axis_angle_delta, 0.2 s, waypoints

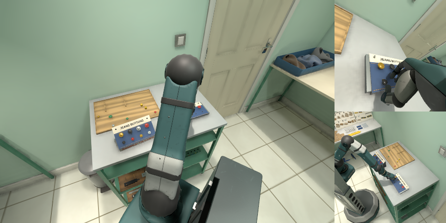R 198 -506 34, 5 0 -100, 16 -99 1, 12, tips 17 28 106, 17 66 108, 6 43 74. Base. Head -60 46. Camera -20 103 748, 35 -60 -72, -87 -50 0

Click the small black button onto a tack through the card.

position: 0.1 0.2 -0.1; rotation: 0.15 -0.59 -0.80 1.7; gripper: 1.2; thumb: 0.0 0.0 0.0; index: 0.0 0.0 0.0; middle: 0.0 0.0 0.0
base: 0.0 0.0 0.0
